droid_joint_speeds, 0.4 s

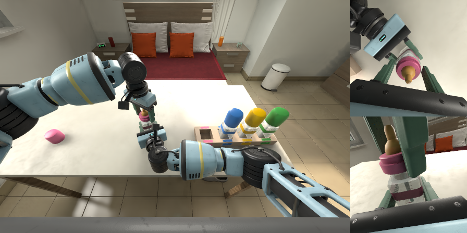R joints 81 5 -92 90 -28 -65 -90, 560 130 54, 91 37 -17, 37 -93 0, 51. L joints 113 28 -84 91 85 -94 -150, 545 126 121, 0 0 -100, 54 84 0, 66. Torso joints 385. Base. Head 0 49. Camera 200 0 506, 66 0 -75, 0 -100 0

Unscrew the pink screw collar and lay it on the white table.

[0.00, 0.00, 0.00, 0.00, 0.00, 0.00, 0.00, 0.64, 0.00, 0.00, 0.00, 0.00, 0.00, 0.00, -0.03, 0.60, 0.000, 0.000, 0.000, 0.000, 0.00, 0.00]
